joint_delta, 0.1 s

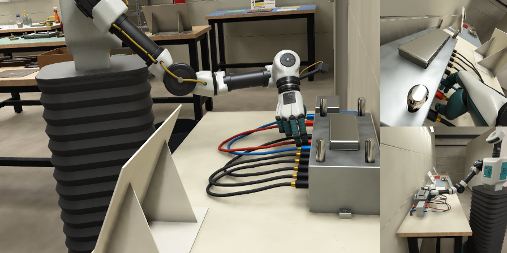R joints 35 9 57 -31 -95 111, 524 -427 56, 17 -7 -98, -41 -91 0, 32, tips 15 23 124, 24 70 125, 7 70 125, -10 41 63, -21 40 58. Torso joints 447. Base. Camera 57 -1669 521, 12 95 -29, 98 -15 -9

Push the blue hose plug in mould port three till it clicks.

R499501504501497498498t500500500i500500500m500499500r500500502l500500502
